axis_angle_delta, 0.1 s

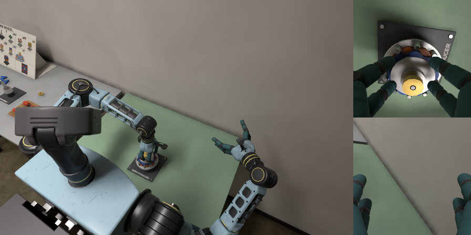R 518 -278 314, 66 72 -20, 72 -55 42, 112, tips 19 -66 131, 19 66 131, -19 66 131, -19 -66 131. L 375 34 96, 0 0 -100, -99 -17 0, 42, tips 19 29 131, 19 -29 131, -19 -30 131, -19 30 131. Base. Camera -54 -334 997, 59 31 -75, 50 -87 3

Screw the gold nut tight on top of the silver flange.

right position: 0.0 0.0 0.0; rotation: -0.42 -0.90 0.10 0.1; thumb: 0.0 0.0 0.0; index: 0.0 0.0 0.0; middle: 0.0 0.0 0.0; ring: 0.0 0.0 0.0
left position: 1.0 0.5 0.0; rotation: 0.00 -0.01 1.00 37.0; gripper: 4.2; thumb: 0.0 0.0 0.0; index: 0.0 0.0 0.0; middle: 0.0 0.0 0.0; ring: 0.0 0.0 0.0
base: 0.0 0.0 0.0
